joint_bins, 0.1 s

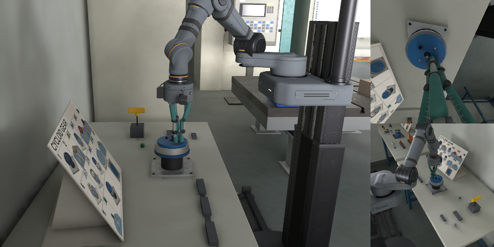R joints 24 -65 47 99 -10 40 70, 501 195 122, 0 0 -100, -64 -77 0, 8. Torso joints 843. Base. Camera 558 1329 532, -7 -95 -30, -100 7 2

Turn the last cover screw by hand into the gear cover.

128 128 128 128 128 128 128 26 128 128 128 128
